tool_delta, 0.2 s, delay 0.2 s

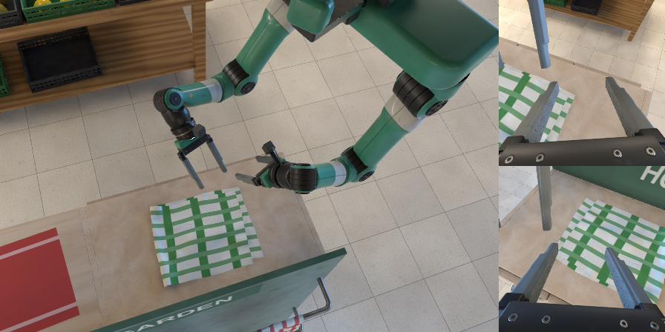R -8 1230 581, 49 66 -57, -76 0 -65, 71. L 98 1230 612, -47 75 47, 71 0 71, 71. Base. Camera 2488, 7 89 45, 100 -8 0

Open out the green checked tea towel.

R500500500500500500500 L500500500500500500500 B516431639
